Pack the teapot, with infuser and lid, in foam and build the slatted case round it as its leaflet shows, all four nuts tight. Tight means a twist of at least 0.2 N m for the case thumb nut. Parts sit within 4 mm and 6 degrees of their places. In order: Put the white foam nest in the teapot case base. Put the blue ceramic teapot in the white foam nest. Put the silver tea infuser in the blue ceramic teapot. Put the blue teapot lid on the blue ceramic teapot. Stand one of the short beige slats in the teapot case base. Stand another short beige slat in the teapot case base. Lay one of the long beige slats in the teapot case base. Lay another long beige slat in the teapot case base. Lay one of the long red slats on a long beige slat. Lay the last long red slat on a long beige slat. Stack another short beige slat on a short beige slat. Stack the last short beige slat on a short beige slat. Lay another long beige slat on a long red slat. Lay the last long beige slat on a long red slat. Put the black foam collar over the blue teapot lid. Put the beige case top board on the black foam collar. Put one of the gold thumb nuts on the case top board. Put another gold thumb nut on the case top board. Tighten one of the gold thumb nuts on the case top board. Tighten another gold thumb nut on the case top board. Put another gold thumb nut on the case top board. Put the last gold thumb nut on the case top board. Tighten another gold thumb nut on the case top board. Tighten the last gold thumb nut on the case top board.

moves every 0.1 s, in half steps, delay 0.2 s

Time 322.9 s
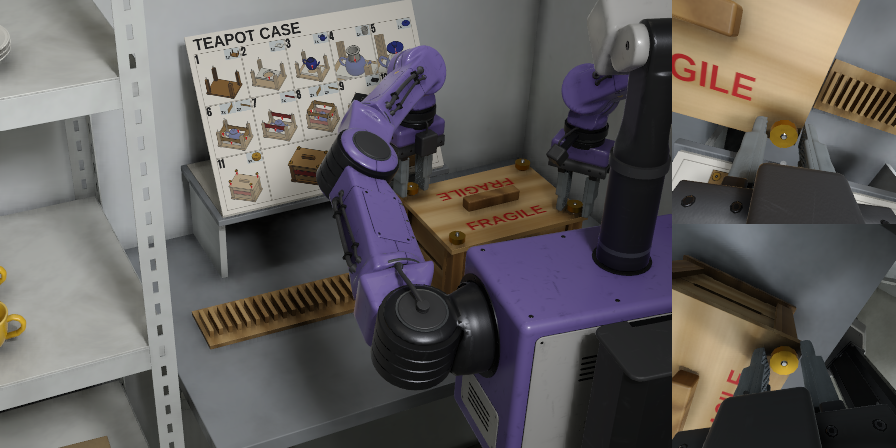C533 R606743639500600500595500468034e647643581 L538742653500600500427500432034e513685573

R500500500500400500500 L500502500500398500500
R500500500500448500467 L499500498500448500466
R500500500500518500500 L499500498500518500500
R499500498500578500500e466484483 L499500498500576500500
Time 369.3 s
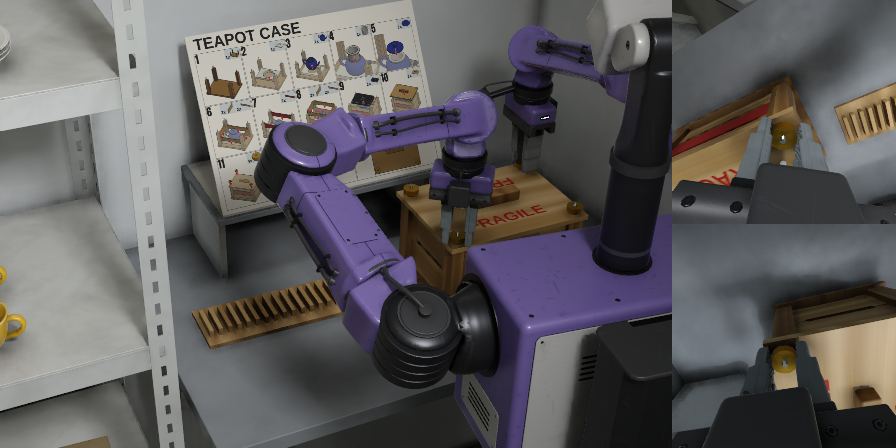C533 R590743675500600500537500407025e623673601 L555743616500600500403499524026e492678562

hold
hold
R500500500501502502515 L500502500499502498514
hold
hold
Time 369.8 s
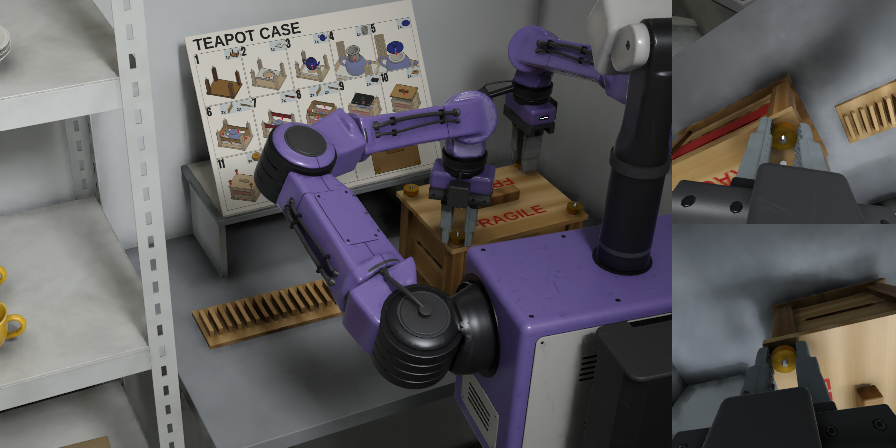C533 R590743675500600500535500406035e623673601 L555743616500600500403500525029e492678562

hold
R502486499 L499484498e496500498
R502464496 L497460495e494486490
R506436487 L487430487e486472478
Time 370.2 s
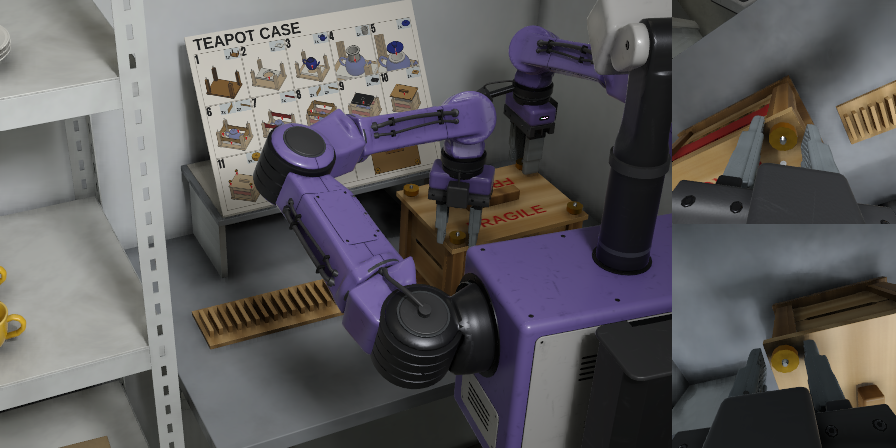C533 R590743675499600501535501406040e623672600 L555743616500600500403500526040e492678562

R510414475 L472406475e479456463
R517402459 L456398459e465454448
R524400447 L441400447
R526412444 L437414445
